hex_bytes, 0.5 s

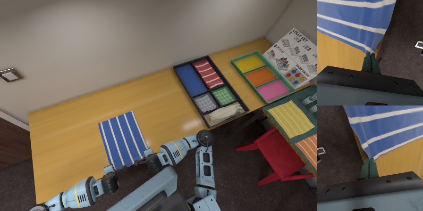R -22 1073 205, -17 90 39, -37 -43 83, 2. L -235 1072 110, -17 90 39, 36 43 -83, 2. Base. Camera 1943, 4 89 46, 100 -4 0

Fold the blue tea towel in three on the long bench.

7FF99D740AA4807805FFF7F867574F5598017F9FFF800800800
